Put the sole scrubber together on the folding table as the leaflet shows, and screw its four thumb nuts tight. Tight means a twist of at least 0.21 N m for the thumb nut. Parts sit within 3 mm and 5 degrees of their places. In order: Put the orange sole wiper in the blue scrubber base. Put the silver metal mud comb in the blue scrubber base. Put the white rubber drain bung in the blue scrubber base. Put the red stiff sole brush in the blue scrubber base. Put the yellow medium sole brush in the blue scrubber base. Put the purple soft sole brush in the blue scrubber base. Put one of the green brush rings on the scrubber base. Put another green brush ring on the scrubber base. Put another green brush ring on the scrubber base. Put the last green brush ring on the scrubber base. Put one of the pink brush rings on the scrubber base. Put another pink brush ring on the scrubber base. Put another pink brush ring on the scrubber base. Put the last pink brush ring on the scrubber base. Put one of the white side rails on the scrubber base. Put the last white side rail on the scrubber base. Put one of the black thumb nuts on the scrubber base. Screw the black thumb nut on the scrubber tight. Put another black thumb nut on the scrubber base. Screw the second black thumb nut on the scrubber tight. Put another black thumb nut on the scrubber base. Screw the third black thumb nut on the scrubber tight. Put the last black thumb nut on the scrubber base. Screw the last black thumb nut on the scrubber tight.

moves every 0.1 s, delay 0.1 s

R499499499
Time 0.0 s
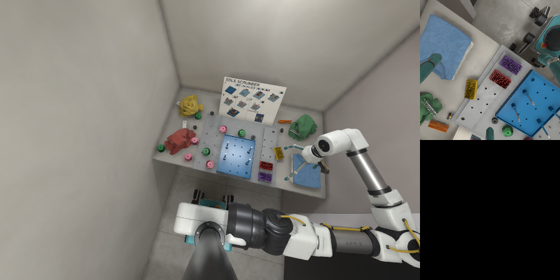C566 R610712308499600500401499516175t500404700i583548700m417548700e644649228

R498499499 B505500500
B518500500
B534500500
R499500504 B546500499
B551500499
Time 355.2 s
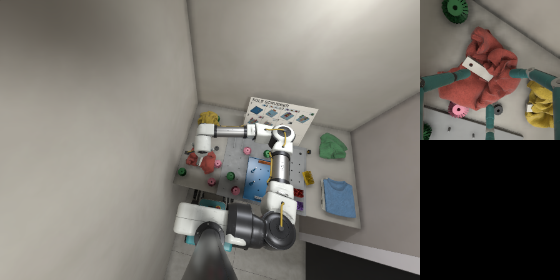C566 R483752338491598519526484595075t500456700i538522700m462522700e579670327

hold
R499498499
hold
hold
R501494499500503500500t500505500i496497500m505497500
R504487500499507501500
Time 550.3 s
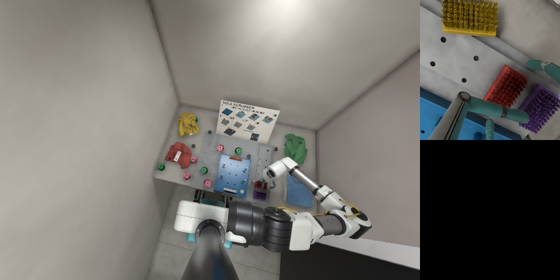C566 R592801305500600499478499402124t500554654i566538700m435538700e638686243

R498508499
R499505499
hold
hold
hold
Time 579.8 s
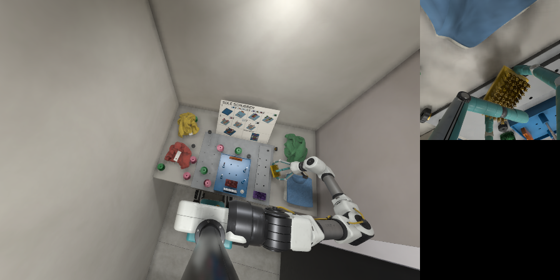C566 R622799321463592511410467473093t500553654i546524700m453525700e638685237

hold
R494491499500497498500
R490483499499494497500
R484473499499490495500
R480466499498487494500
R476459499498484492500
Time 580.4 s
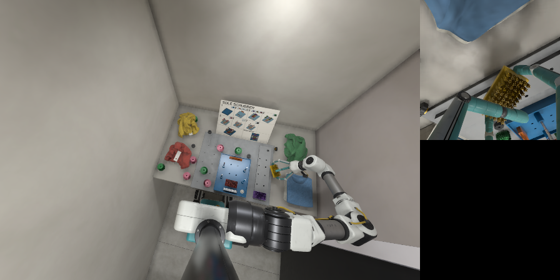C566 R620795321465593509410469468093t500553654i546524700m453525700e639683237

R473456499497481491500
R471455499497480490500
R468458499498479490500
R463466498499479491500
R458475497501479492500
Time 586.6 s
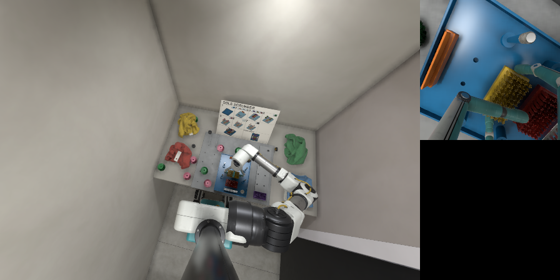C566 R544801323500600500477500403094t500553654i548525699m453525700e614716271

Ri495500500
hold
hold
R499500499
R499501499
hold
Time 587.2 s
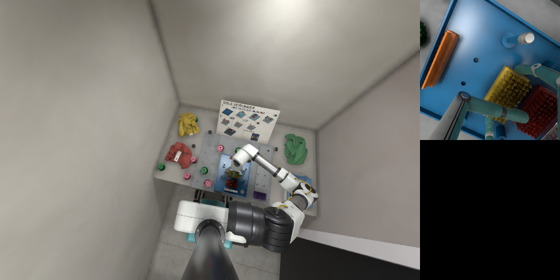C566 R544801323500600500477500403095t500553654i548526700m453526700e614715270

hold
hold
hold
Ri507504500m490506500
Ri510506500m485509499
Ri513507499m480511498
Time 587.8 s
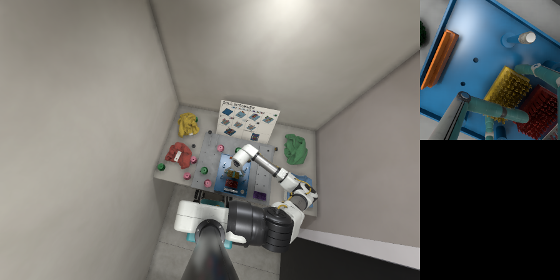C566 R544802323500600500477500403099t500553654i551527700m450528700e614716270

Ri503502500m495503499
Ri496499500m506497500
Ri493498500m511495501
Ri495499500
hold
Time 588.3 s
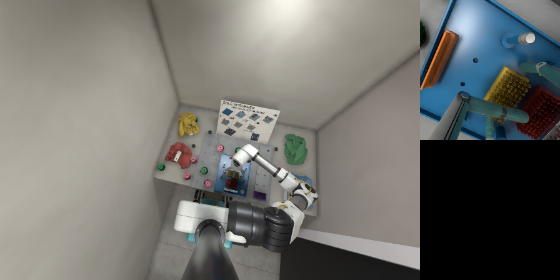C566 R544802323500600500477500403106t500553654i554530699m445531699e614716270

hold
R499497499
R499494499
R500491499
R500490499
R500491499
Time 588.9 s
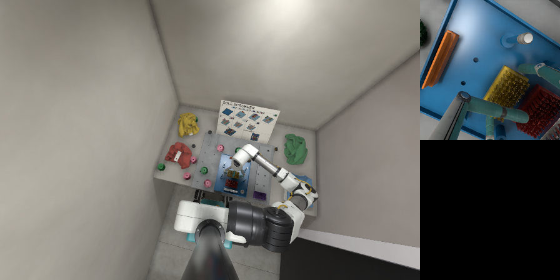C566 R544800323500600500477500403104t500553654i553530699m447531700e614715271

R500493499
hold
hold
R499498500
hold
hold
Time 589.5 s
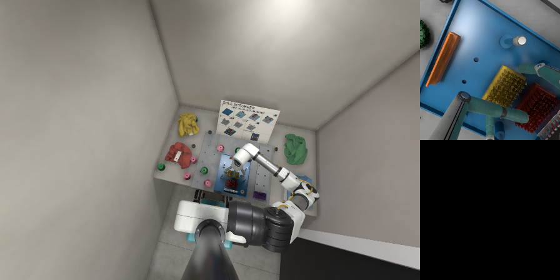C566 R544798322500600500477500403104t500553654i553530699m447531700e615714271

hold
Rt500491512
Rt500484518
Rt500485517
Rt500491509
hold
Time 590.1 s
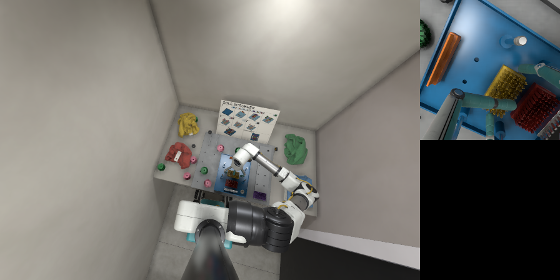C566 R544798323500600500477500403094t500538672i553530699m447531700e615714271

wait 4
R499501499
R499502499
R499503499
R499503500
R499504500
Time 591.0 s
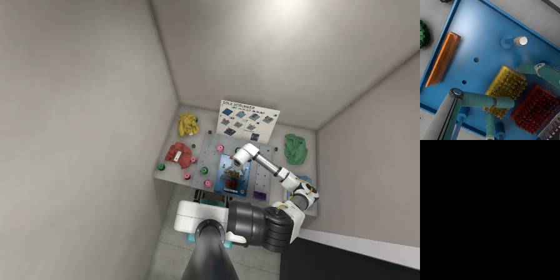C566 R544799323500600500477500403092t500536674i553530699m447531700e614715271

R499504500
R499504499
R499503499
R498503499t500499501
R498504498t500498502
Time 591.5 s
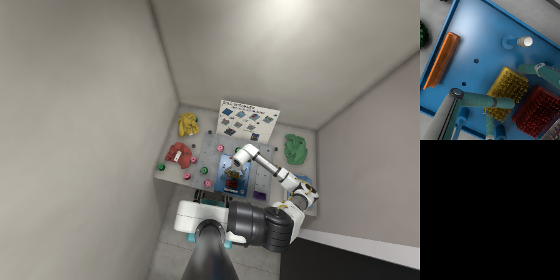C566 R545800323500600500477500403093t500537673i553530699m447531700e614715271

R498504498t500497504
R498505498500500500500t500495506
Rt500493508
Rt500491510
Rt500490511
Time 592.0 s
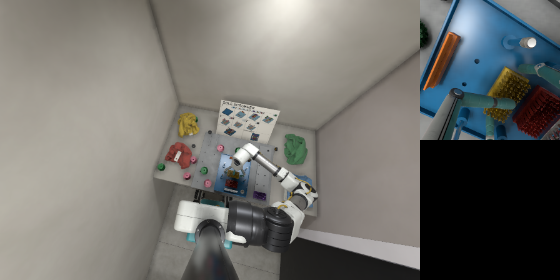C566 R544801323500600498478498403093t500537673i553530699m447531700e614715271

Rt500488511
Rt500487511
Rt500486512
R499501498t500485512
R499494499t500484512
R499483499t500484511
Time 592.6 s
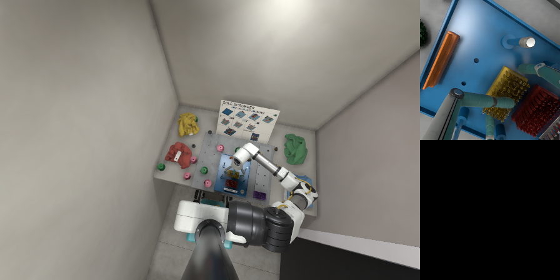C566 R544800323499600497478497403092t500535676i553530699m447531700e614715272

R499471501t500487508
R499459500t500498500
R499448500t500511492
R501443499t500513491
R504443498
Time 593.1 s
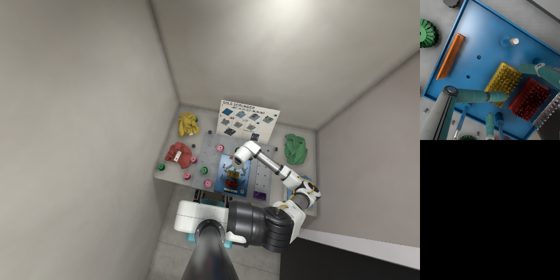C566 R544789323500600499477499403086t500526681i553530699m447531700e616712272

R514452493t500504497
R529467486
R542482479
R550492475
R551496474
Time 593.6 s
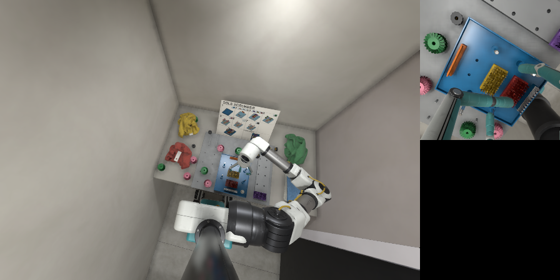C566 R554771318500600500477500403092t500535675i553530699m447531700e628701266

R551496474
R550498473
R548500470
R543505464
R536510457
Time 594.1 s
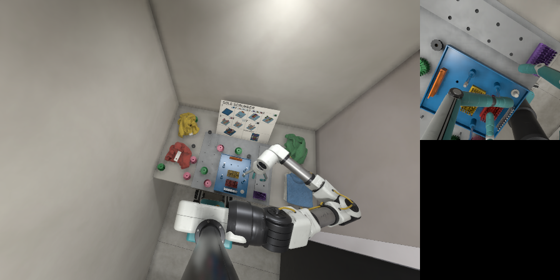C566 R573771309500600499478499403092t500535675i553530699m447531700e637687251

R529515452
R526518451
R521523457
R514529469
R508533482
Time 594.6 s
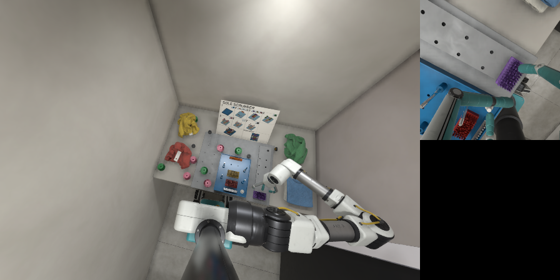C566 R586778290500600500478500403092t500535675i553530699m447531700e643669234

R503532491
R500527496
R499521499
R498514499
R499508499
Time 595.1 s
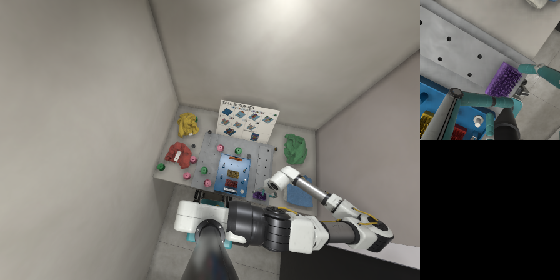C566 R587789287500600499478499403092t500535675i553530699m447531700e642673234

hold
hold
hold
hold
Rt500517482i504502500m497502500
hold
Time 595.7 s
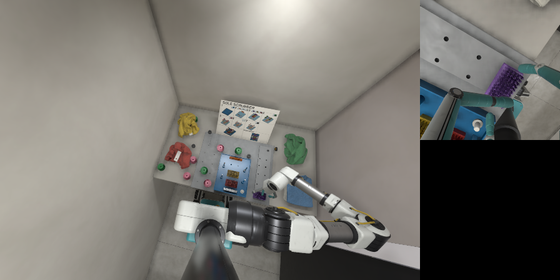C566 R588792287500600499478499403092t500535674i553530699m447531700e642674234

Rt500514483i503502500
hold
hold
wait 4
R498503499
R498507498
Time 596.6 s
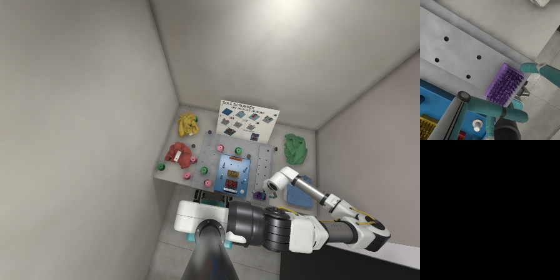C566 R588792287500600499477499403108t500553654i556532699m444532700e642674234

R498512496
R498515496
R498516496
R498517497
R498516498
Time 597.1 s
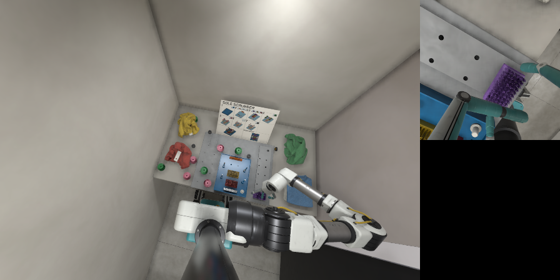C566 R587797286500600499478499403108t500553654i556532699m444532700e641678235

R498514499
R499510499
R499507499
hold
hold
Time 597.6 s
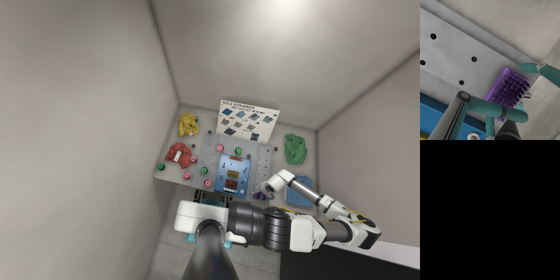C566 R587802286500600499477499403108t500553654i556532699m444532700e640680235

hold
hold
Ri487492500m513492500
hold
hold
Ri492497500m508496500
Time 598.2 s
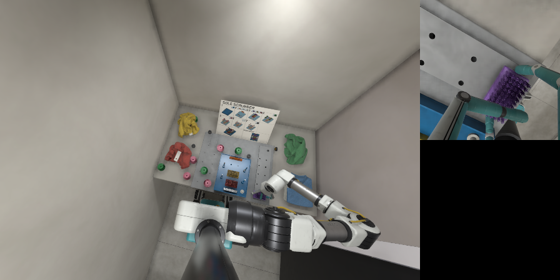C566 R587803286500600499477499403095t500553654i548526700m452527700e640681235

Ri487496500m512495499
Ri483494499m517494498
Ri479493498m520493498
Ri475493498m523493498
R499499500i474494497m526493497
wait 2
R499496500
R499492500
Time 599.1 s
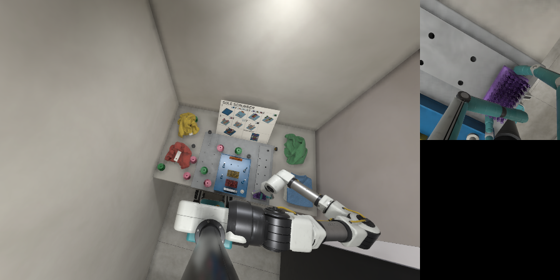C566 R587803286500600499478499403093t500553654i546525700m453525700e640681235

R499489500
R498487500
R498487499
R499487499
R499487499
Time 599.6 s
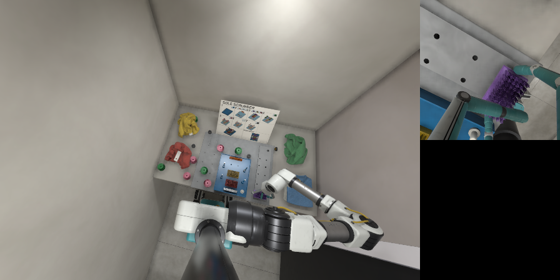C566 R587798286500600499477499403093t500553654i546525700m453524699e641678235

R499488499
R499491499
hold
hold
hold
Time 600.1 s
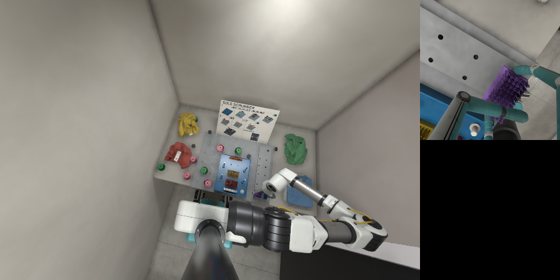C566 R587795286500600499477499403093t500553654i546525700m453524700e641676234

hold
R498490500
R498481501
R498469502
R499460502
R499451504
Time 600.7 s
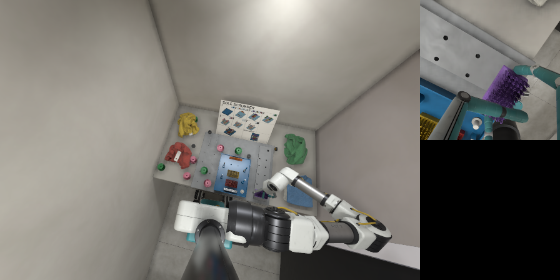C566 R587788286500600499477499403092t500553654i546525700m453524700e642671234

R500447507
R493450513
R486459522
R476474531
R470487538e492542532
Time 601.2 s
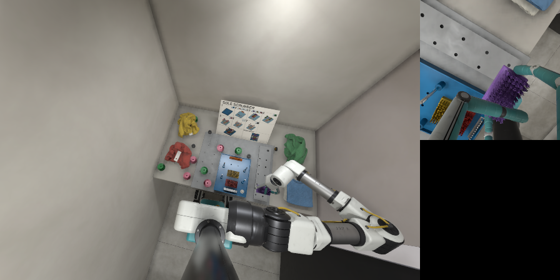C566 R584770293500600500477500403092t500553654i546525700m453524699e643668236

R465495542
R464498544
R463498544
R463497544500499499500
R463497544
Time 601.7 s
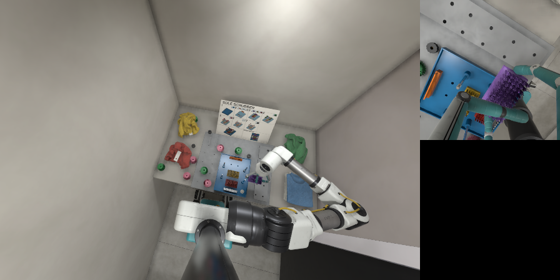C566 R571768311500600499478499403092t500553654i546525700m453524699e636688254

R463498544
R463498544
R463498545
R464498545
R465500543
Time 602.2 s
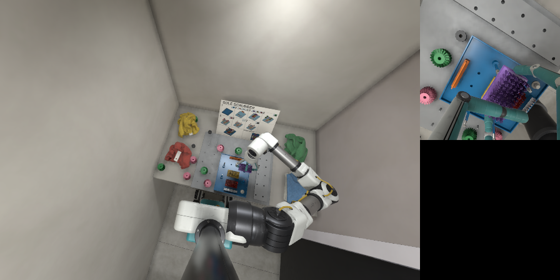C566 R557768329500600499478499402092t500553654i546525700m453524699e624701274

R470511536
R476524527
R485538516
R492547507
R496548501
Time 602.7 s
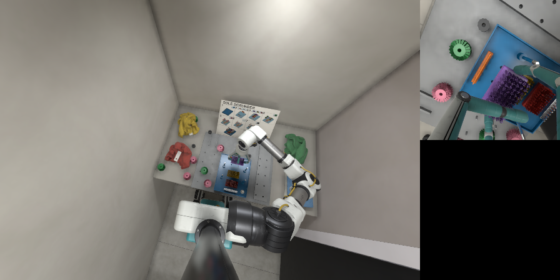C566 R549778339501600498478499402092t500553654i546525700m453524699e614708282

R498546498
R498540497
R498533497
R498526498
R498518498
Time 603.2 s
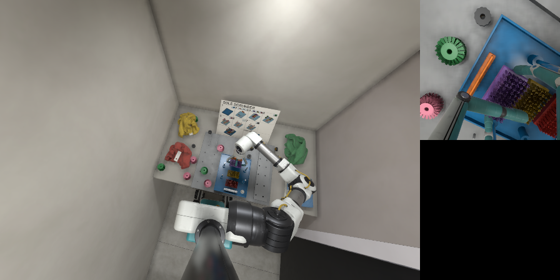C566 R548794339501600499478499402092t500553654i546525700m453524699e612712279

R499511499
hold
hold
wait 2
R498500499
hold
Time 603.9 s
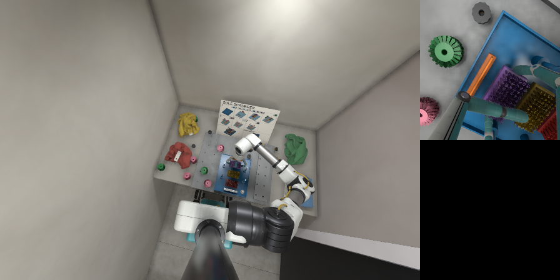C566 R548798339501600499478499402092t500553654i546525700m453524699e611714279

R498501499
R498502500
R499502500
R499502500
R499502500
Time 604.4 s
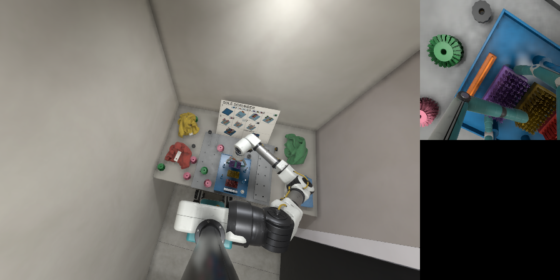C566 R548799339501600499478499402092t500553654i546525700m453524699e610714279

R499503499
R498503499
R498503499
R498503500
R499503500
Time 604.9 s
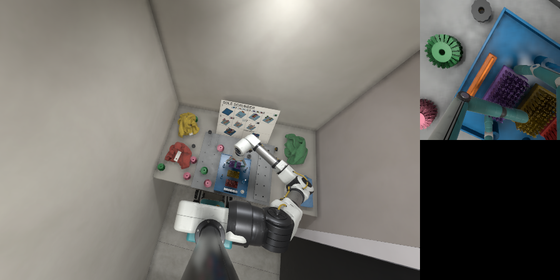C566 R548801339501600499478499402092t500553654i547525700m454524699e610715279

R499503500
R499503499
R499503499
R499503499
R499503500
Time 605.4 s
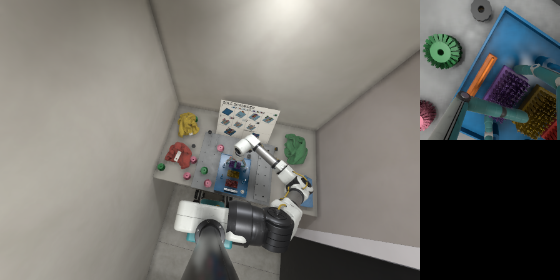C566 R548801339500600499478499402092t500553654i547525699m454524699e610715279

hold
Ri494500500m505501500
Ri490500500m507502501
Ri485500500m510503501
Ri480498499m514502501
Ri475497498m518501500
R499501498i473496498m521499499
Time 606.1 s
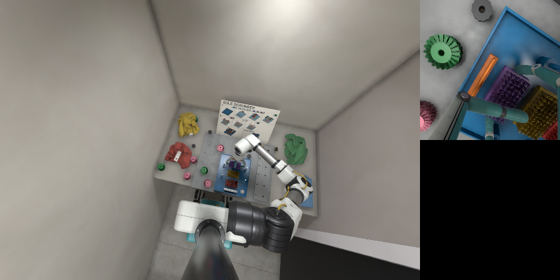C566 R548802340500600499478499402094t500553654i548526699m453526700e610715279

R499500498
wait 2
Ri507504500m493504500
Ri513507500m487507500
Ri517510499m483510499
Ri510505499m483510498
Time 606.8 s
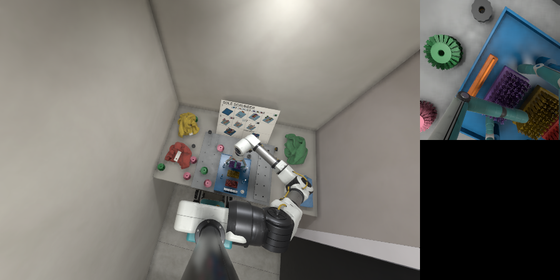C566 R548801339500600499478499402106t500553654i555531700m446530700e610715279

R499500499i497499500m491506498
Ri492495500m504498500
Ri492496501m514492501
Ri492496500m516491501
Ri491495501m512493501
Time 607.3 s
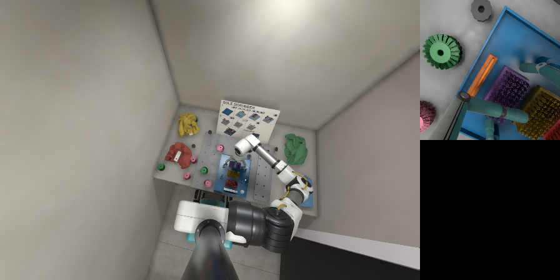C566 R548802339500600499478499402105t500553654i553530700m446531699e610715279

Ri491496500m511494501
Ri499500500m507496501
Ri503502500m504498501
Ri507504500m498501501
Ri508505500m494503501
R500499500i503501500m489505500
